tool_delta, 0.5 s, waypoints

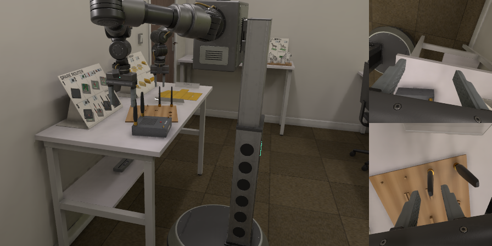R -142 448 1925, 0 100 0, 100 0 6, 36. L -238 359 1220, 0 100 0, -96 0 28, 80. Base. Camera 596, 1 34 94, 100 -2 0

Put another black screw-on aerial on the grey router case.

R499500574499501501500 L500500500 B500500500
